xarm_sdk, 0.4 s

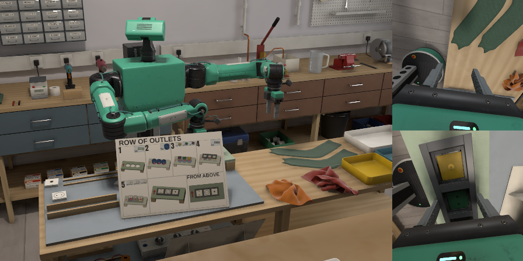R 470 85 103, 0 0 -100, 100 -7 0, 80. L 436 501 212, 1 -1 -100, 100 -8 1, 64. Base. Camera 2071 -631 942, -84 37 -39, 41 91 0
right.set_servo_cartesian([470.2, 85.4, 102.7, 180.0, 0.2, 85.9])
right.set_gripper_position(616)
left.set_servo_cartesian([436.4, 501.4, 211.9, 179.6, 0.5, 85.3])
left.set_gripper_position(494)
base.move(0.0, 0.0, 0.0)

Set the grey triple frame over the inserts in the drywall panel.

right.set_servo_cartesian([469.8, 85.4, 97.8, 180.0, 0.3, 85.9])
right.set_gripper_position(540)
left.set_servo_cartesian([436.5, 501.2, 211.9, 179.6, 0.4, 85.3])
